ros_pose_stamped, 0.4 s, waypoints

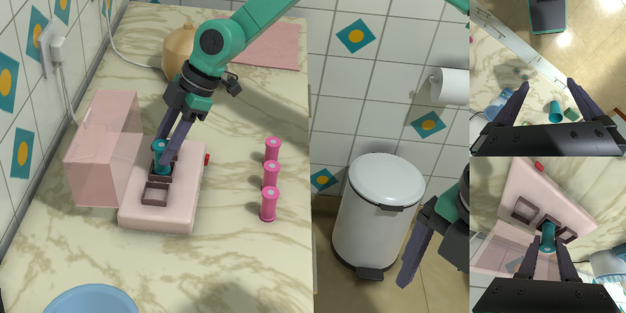R 423 -579 935, 45 -10 -89, 23 97 0, 30. L 450 -38 1126, 0 0 -100, 0 100 0, 80. Camera 846 56 1602, -52 -54 -66, -76 64 6
right_pose: {position: {x: 0.4234, y: -0.5787, z: 0.9350}, orientation: {x: 0.112, y: 0.966, z: -0.026, w: 0.233}}
right_gripper: {position: 0.0301}
left_pose: {position: {x: 0.4496, y: -0.0375, z: 1.1256}, orientation: {x: 0.001, y: -1.000, z: -0.001, w: 0.001}}
left_gripper: {position: 0.0800}

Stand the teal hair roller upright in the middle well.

right_pose: {position: {x: 0.4237, y: -0.5783, z: 0.9256}, orientation: {x: 0.112, y: 0.965, z: -0.026, w: 0.234}}
right_gripper: {position: 0.0253}
left_pose: {position: {x: 0.4493, y: -0.0374, z: 1.1257}, orientation: {x: 0.001, y: -1.000, z: 0.000, w: 0.000}}
